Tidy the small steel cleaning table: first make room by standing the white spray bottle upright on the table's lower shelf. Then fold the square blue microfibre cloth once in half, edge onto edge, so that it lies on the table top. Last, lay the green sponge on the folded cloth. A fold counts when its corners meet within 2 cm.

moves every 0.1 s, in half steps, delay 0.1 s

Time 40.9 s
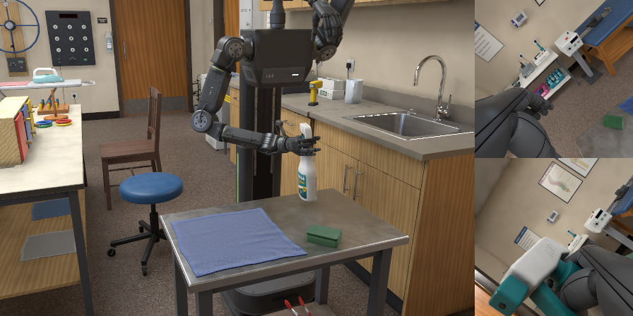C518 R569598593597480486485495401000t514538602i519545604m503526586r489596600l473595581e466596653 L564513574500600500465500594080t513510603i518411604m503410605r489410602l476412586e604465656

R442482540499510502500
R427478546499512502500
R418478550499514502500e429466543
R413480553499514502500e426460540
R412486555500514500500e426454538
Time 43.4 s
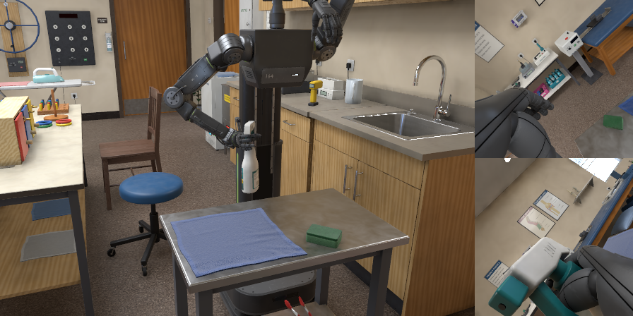C518 R520604620587481455453494412000t514538602i519545604m503526585r489596600l476589585e435575678 L564514574500600500465500594080t513510603i518411604m503410605r489410602l476412586e604465656

R500530503e498534499 L502532504e500536500
R500538503e500542500 L501542506e500544500
R502548501e500550500 L501550506e501552498
R503554503e501556498 L502556504e500556497
R503562503e503560500 L502564504e500558497
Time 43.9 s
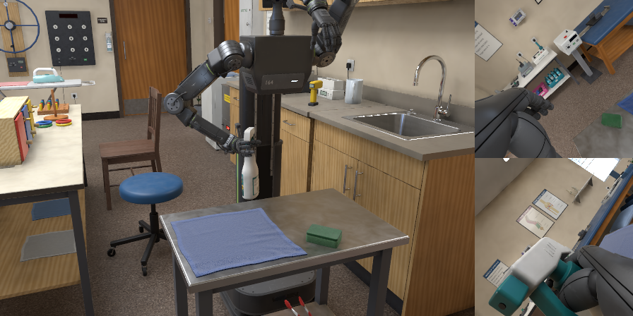C518 R519611620587481455453494412000t514538602i519545604m503526585r489596600l475589585e435582677 L564521574500600500465500594080t513510603i518411604m503410605r489410602l476412586e604472656

R502564504e503560500 L502566504e500558497
R500560503e502558501 L502560504e500558497
R500556503e500556500 L502558504e501558498
R500552503e500556500 L502556504e501558498
R500552503e498556499 L502556504e498558499
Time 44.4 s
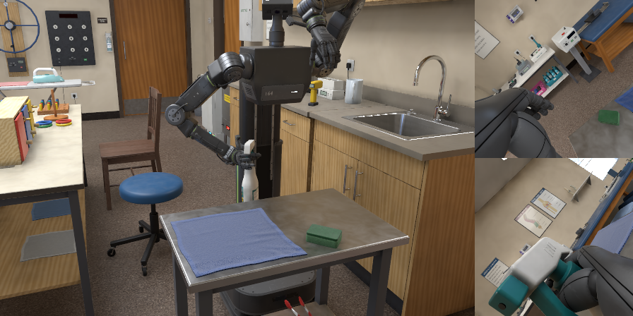C518 R520624620587481455453494412000t514538602i519545604m503526585r489596600l475589585e436595677 L564534574500600500465500594080t513510603i518411604m503410605r489410602l476412586e604484656

R502552504e498556499 L502554504e498558499
R502554501e500556500 L502556504e498558499
R503552503e500556500 L502554504e500556500
R502554501e500556500 L502556504e500556500
R500552503e498554499 L502552504e500556500
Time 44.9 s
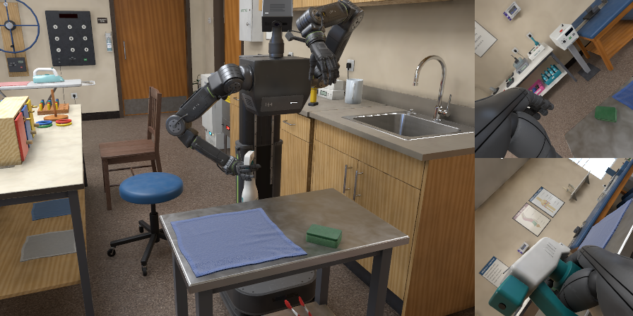C518 R520635620587481455453494412000t514538602i519545604m503526585r489596600l475589585e436606678 L564545574500600500465500594080t513510603i518411604m503410605r489410602l476412586e604496656

R500550503e498554499 L501552506e500556500
R500552503e500554500 L501554506e501556498
R502548504e500554500 L502550504e500556500
R503552503e500556500 L502554504e498556499
R503552503e498556499 L502554504e498556499
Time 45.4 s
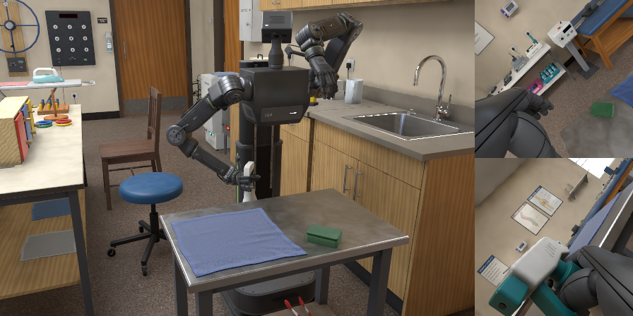C518 R520647620587481455453494412000t514538602i519545604m503526585r489596600l475589585e436617678 L564556575500600500465500594080t513510603i518411604m503410605r489410602l476412586e604507656

R502552501e498556499 L502554504e498556499
R500554503e500556500 L502556504e500558497
R500552503e500556500 L502554504e500558497
R500552503e498554499 L502554504e498558499
R502554501e500556500 L502556504e498558499
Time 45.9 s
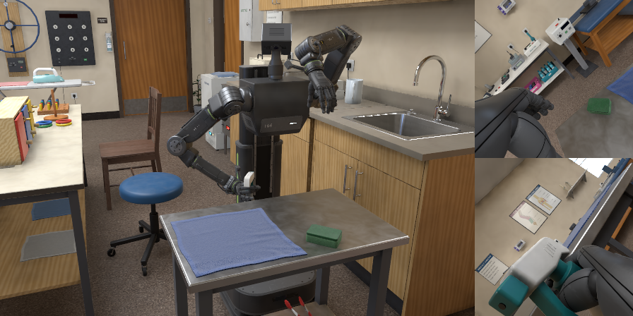C518 R520658620587481455453494412000t514538602i519545604m503526585r489596600l475589585e436629677 L564568575500600500465500594080t513510603i518411604m503410605r489410602l476412586e604518656

R502552501e498556499 L500554503e498558499
R502554501e500556500 L500556503e498558499
R500554503e500556500 L500556503e500558497
R500552503e500554500 L502554504e500556500
R500552503e500554500 L502554504e500556500
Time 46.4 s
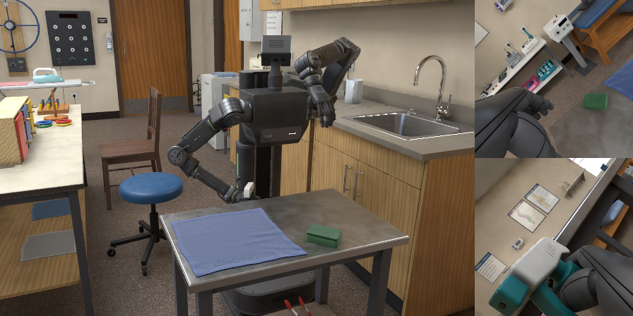C518 R520669620587481455453494412000t514538602i519545604m503526585r489596600l475589585e436640677 L564579574500600500465500594080t513510603i518411604m503410605r489410602l476412586e604530656

R500552503e500554500 L502554504e500556500
R502552501e500556500 L502554504e498556499
R502552501e498556499 L502554504e498556499
R502552501e498556499 L502554504e498558499
R500554503e500558500 L500556503e500558497
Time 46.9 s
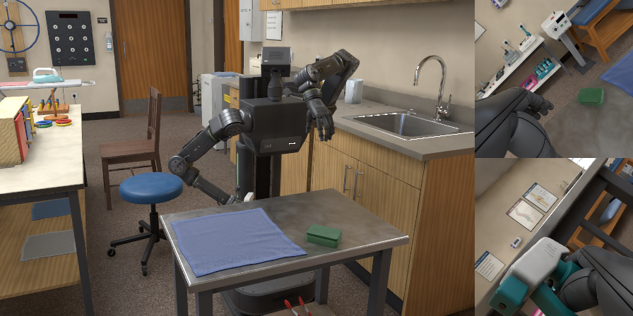C518 R520681620587481455453494412000t514538602i519545604m503526585r489596600l475589585e436651678 L564590575500600500465500594080t513510603i518411604m503410605r489410602l476412586e604541656

R500554503e500556500 L500556503e500558497
R500552503e500556500 L500556503e500556497
R502550501e498554499 L502552504e500556500
R502550501e498556499 L502552504e500556500
R502550501e498556499 L503550503e500556500
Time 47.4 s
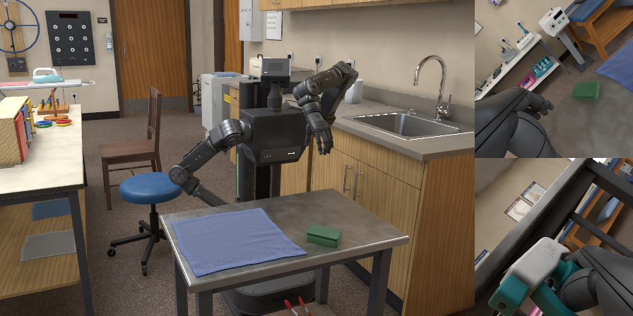C518 R519692620587481455453494412000t514538602i519545604m503526585r489596600l475589585e436663677 L564602575500600500465500594080t513510603i518411604m503410605r489410602l476412586e604552656

R502546501e497552500 L503548503e497556500
R500538503e494548501 L500540503e497552500
R500530503e496538499 L500532503e497542500
R500520503e498528499 L500522503e498530499
R502512501
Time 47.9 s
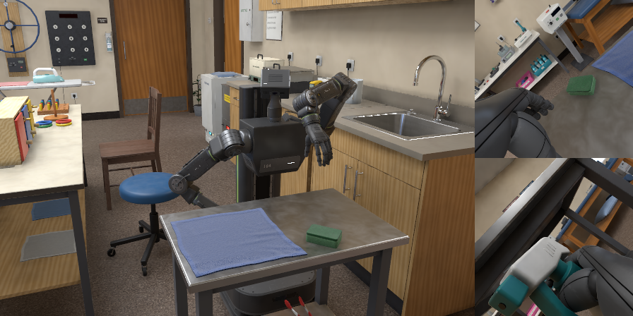C518 R520701620587481455453494412000t514538602i519545604m503526585r489596600l475589585e435673678 L564611575500600500465500594080t513510603i518411604m503410605r489410602l476412586e604563656

L502506504
hold
hold
hold
R503510497
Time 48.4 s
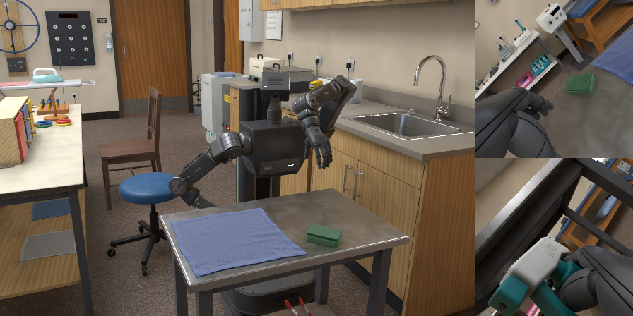C518 R520703620587481455453494412000t514538602i519545604m503526585r489596600l475589585e435675677 L564613575500600500465500594080t513510603i518411604m503410605r489410602l476412586e604565656

R505526491499502502500
R507546482
R510558472500504503500
R515560450
R521556432502504501500
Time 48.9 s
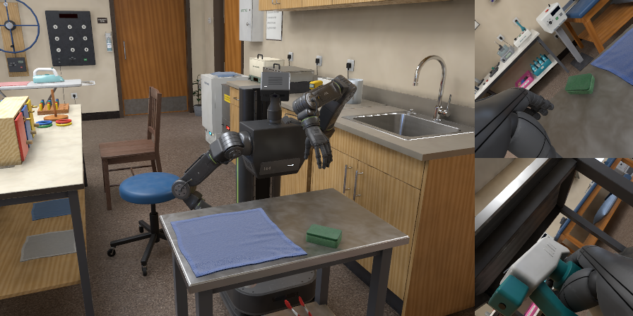C518 R521711617586480454452494413000t514538602i519545604m503526585r489596600l475589585e439679677 L564613575500600500465500594080t513510603i518411604m503410605r489410602l476412586e604565656

R526544413
R531530404
R533516398
R533508396
R533502396
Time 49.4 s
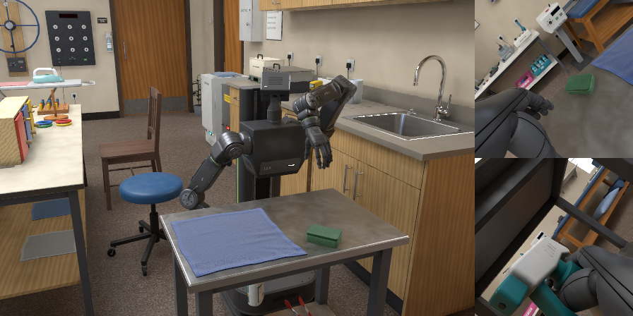C518 R526719599586480453451494413000t514538602i519545604m503525585r489596600l475589585e448688669 L564613575500600500465500594080t513510603i518411604m503410605r489410602l476412586e604565656

R534500394
R534498394502502504500
R533500396
R530506409
R525516425
